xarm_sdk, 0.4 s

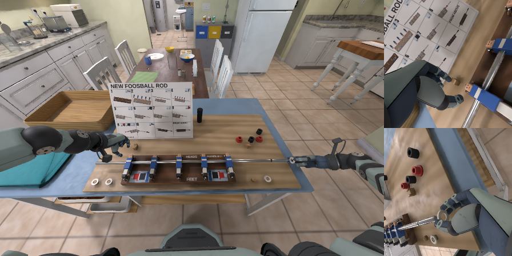R 414 -473 882, 1 100 0, 45 0 -89, 20, tips 13 22 104, 20 54 106, 5 56 105, -8 36 47. L 446 284 938, -1 0 -100, -94 35 1, 22, tips 13 -15 104, 13 -63 105, 5 -36 62, -9 -34 55. Base. Camera 133 -3 1412, 68 -1 -73, -2 -100 0
right.set_servo_cartesian([413.7, -472.5, 881.6, -89.9, -26.7, -0.8])
right.set_gripper_position(214)
right.move_thumb(13.0, 21.9, 104.3)
right.move_index(20.1, 53.6, 105.6)
right.move_middle(4.6, 56.0, 105.4)
right.move_ring(-8.2, 35.7, 47.3)
left.set_servo_cartesian([446.5, 284.5, 938.0, 179.4, 0.0, -110.3])
left.set_gripper_position(227)
left.move_thumb(13.0, -15.4, 104.2)
left.move_index(12.5, -62.6, 105.3)
left.move_middle(5.3, -36.4, 62.2)
left.move_ring(-8.6, -33.7, 55.1)
base.move(0.0, 0.0, 0.0)

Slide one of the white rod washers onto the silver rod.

right.set_servo_cartesian([413.8, -468.6, 882.4, -90.1, -26.7, -0.4])
right.set_gripper_position(57)
right.move_thumb(13.8, 33.6, 101.4)
right.move_index(19.1, 47.8, 103.3)
right.move_middle(4.6, 49.6, 103.3)
right.move_ring(-8.1, 35.3, 47.2)
left.set_servo_cartesian([446.4, 284.7, 937.9, 179.4, -0.1, -110.3])
left.move_index(12.5, -62.4, 105.3)
left.move_middle(5.2, -36.6, 61.7)
left.move_ring(-8.6, -33.7, 55.2)
base.move(0.0, 0.1, 0.0)
